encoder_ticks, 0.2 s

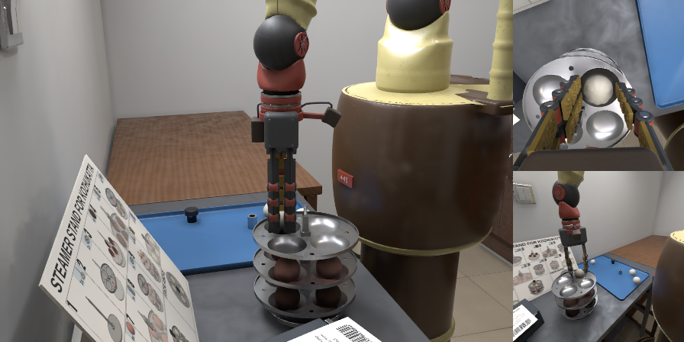R joints -26 11 49 94 0 26 52, 462 210 159, 0 0 -100, -43 -90 0, 48. Torso joints 362. Camera 799 912 490, -37 -88 -31, -92 39 -2
1753,2168,2603,3121,2045,2348,2634,48,362

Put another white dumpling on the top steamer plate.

1753,2148,2593,3132,2045,2366,2634,48,362
